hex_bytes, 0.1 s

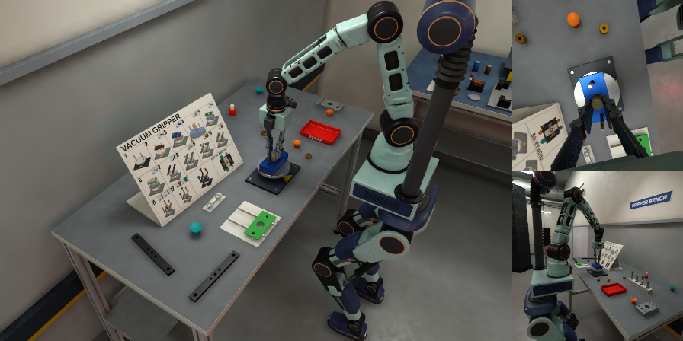R 64 890 1132, 0 100 0, 84 0 -54, 22. Base. Camera 1857, 0 65 76, 100 0 0

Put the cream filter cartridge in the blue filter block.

801801821800800800FFF800800800
